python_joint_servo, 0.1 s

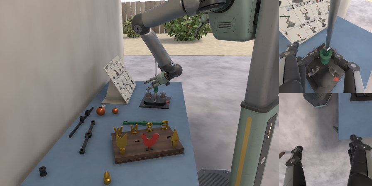R joints 134 62 -130 115 -81 17 97, 459 -372 433, 0 0 -100, 76 65 0, 126, tips 0 -75 145, 23 74 147, 0 74 147, -23 74 147. L joints 76 17 -148 103 25 -72 -154, 528 77 144, 81 -11 -57, -13 -99 0, 24, tips 0 21 144, 23 -78 146, 0 -20 146, -23 -77 145. Torso joints 884. Base. Camera -440 1050 609, 71 -60 -36, -65 -76 -2
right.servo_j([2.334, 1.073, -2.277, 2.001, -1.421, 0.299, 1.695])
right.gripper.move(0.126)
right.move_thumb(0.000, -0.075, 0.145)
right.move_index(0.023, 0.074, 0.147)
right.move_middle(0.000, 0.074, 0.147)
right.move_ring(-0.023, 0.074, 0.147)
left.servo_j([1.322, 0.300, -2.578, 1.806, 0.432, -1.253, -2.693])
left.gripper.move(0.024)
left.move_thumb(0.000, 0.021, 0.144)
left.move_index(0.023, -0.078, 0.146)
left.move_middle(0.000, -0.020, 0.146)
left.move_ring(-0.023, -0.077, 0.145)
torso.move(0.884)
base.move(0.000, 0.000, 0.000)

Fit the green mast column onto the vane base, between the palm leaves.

right.servo_j([2.336, 1.073, -2.276, 2.001, -1.422, 0.300, 1.695])
left.servo_j([1.304, 0.303, -2.574, 1.788, 0.455, -1.243, -2.718])
left.gripper.move(0.009)
left.move_thumb(0.000, 0.000, 0.134)
left.move_index(0.023, -0.077, 0.146)
left.move_middle(0.000, 0.014, 0.128)
left.move_ring(-0.023, -0.078, 0.145)
